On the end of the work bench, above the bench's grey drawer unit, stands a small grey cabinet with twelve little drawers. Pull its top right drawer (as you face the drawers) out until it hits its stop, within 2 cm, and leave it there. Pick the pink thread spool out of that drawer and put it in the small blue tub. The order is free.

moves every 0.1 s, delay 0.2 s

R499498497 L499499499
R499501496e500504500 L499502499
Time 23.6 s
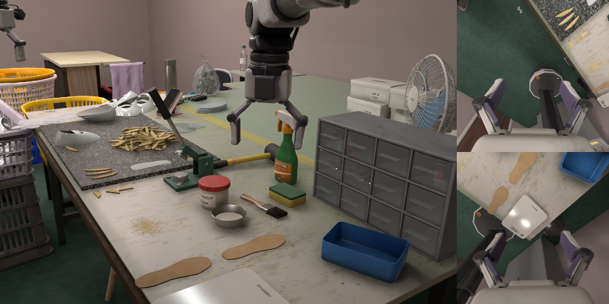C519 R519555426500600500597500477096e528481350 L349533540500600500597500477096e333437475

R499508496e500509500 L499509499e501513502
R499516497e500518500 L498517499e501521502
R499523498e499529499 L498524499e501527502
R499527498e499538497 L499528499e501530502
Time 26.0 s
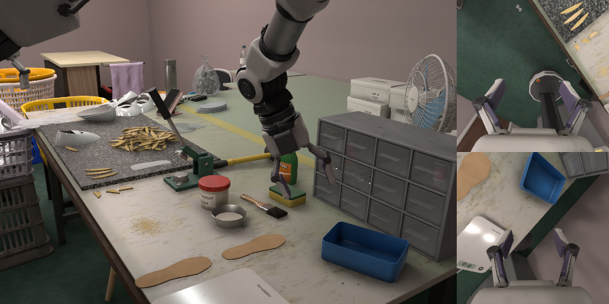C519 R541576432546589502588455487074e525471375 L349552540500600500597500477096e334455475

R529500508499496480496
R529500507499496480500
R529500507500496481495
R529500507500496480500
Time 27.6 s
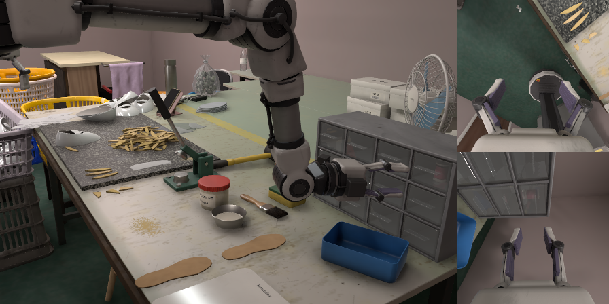C519 R588580447598506519506400500042e512501418 L349552541500600500597500477096e334455475

R501496499500500498503
hold
R499498499500500499496
hold
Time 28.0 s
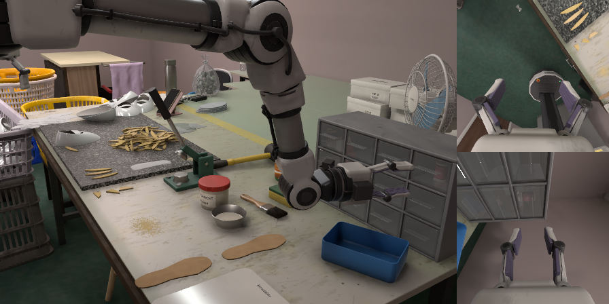C519 R590579447598500521500400500045e511506419 L349552540500600500597500477096e333455475

hold
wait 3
R499497498
R498496497
hold
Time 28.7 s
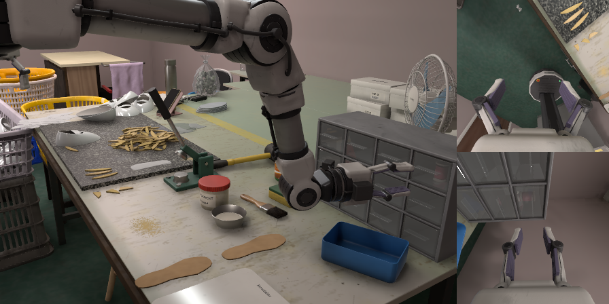C519 R590579447598500521499400500040e511507419 L349552540500600500597500477096e334455475

hold
hold
R507498507500500500493
R516498515500500500486
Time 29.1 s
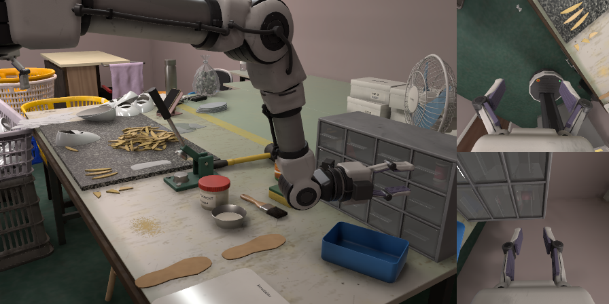C519 R590579447598500521500400500040e512506418 L349552540500600500597500477096e334455475

R521498519
R521498518500500500496
R518498515
R515498512500500501497
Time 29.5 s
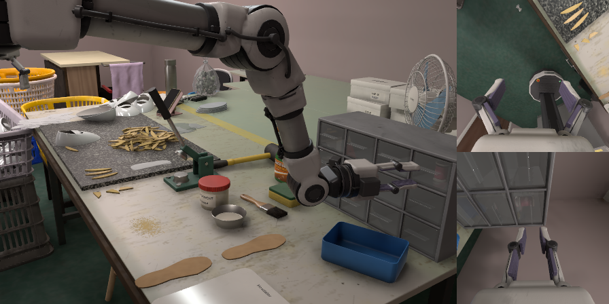C519 R595579452598499520499400500026e510510420 L349552540500600500597500477096e334455475

R513498508
R511498506
R506498504500500500500
hold
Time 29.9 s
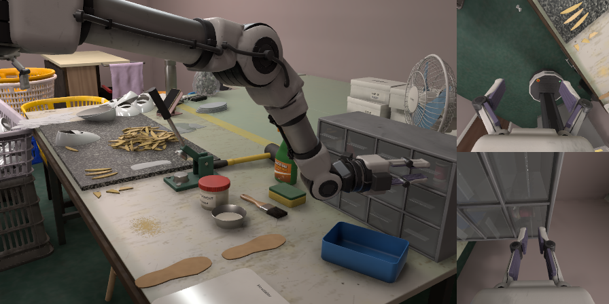C519 R603579458598500520500400500020e508516421 L349552541500600500597500477096e334455475

hold
R498498498500500500480
hold
hold
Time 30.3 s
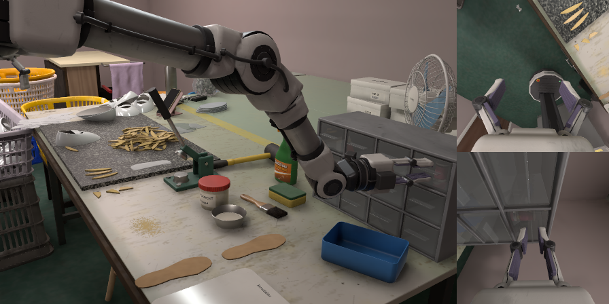C519 R605579459598500520500400500020e508519420 L349552541500600500597500477096e333455475

R499498499
hold
hold
hold
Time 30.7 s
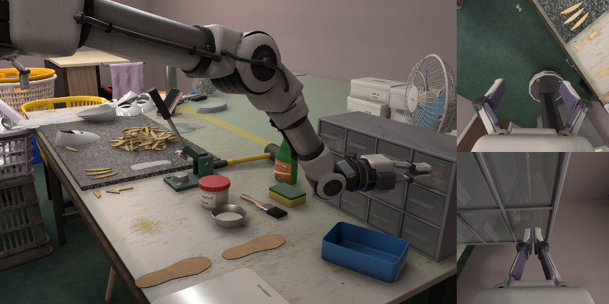C519 R605579459598500520500400500002e508518420 L349552540500600500597500477096e333455475

hold
R490497493
R480497487
R471497482
R468497480
R467497480
R467497480
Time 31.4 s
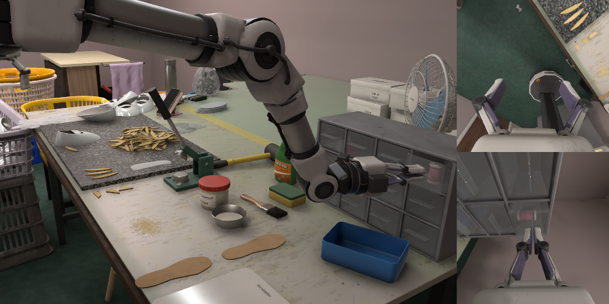C519 R598579455598500520500400500002e509512421 L350552541500600500597500477096e333455475

R469497482
R473497484
R479497488
R484497491
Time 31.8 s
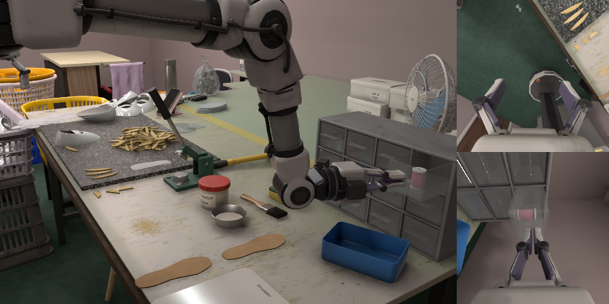C519 R586579447598500521500400500002e511504420 L349552540500600500597500477096e333455475

R487497493
R489497494
R493497496
R496497498
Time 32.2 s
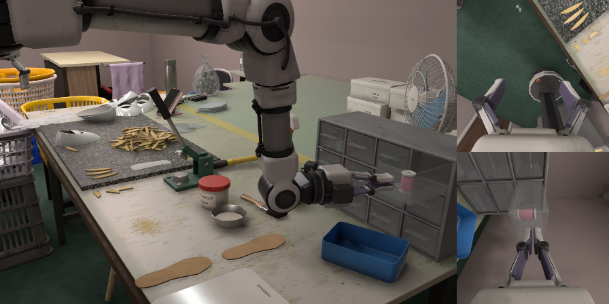C519 R579579443598500520500400500002e512502419 L349552540500600500597500477096e333455475

hold
hold
R497497499500501499524
R496497498
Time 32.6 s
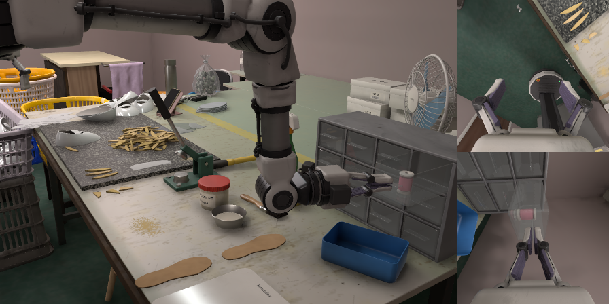C519 R578579442598500520500400500002e512501419 L350552541500600500597500477096e333455475

R488495493501501501500
R481492488502502504500
R484483489505505508500
R492475493507507513500
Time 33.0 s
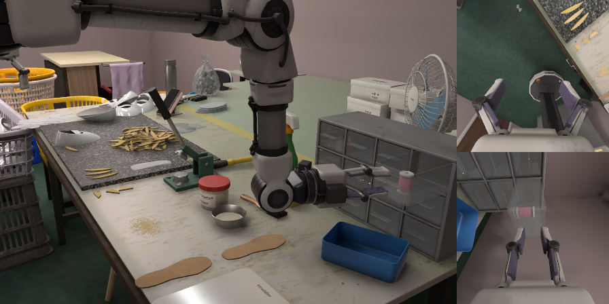C519 R575578441598501520501400499030e512501419 L349552540500600500597500477096e333455475

R499474496509508516500
R503478497509509516500
R506482497509509516505
R507484498509509516503
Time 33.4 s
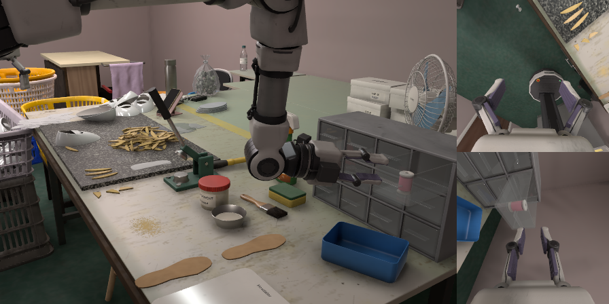C519 R573570438598518511519402489030e516486411 L349552540500600500597500477096e334455475

R507485498509508516500
R507485499509508516500
R507485499509508516500
R506486499509508516500
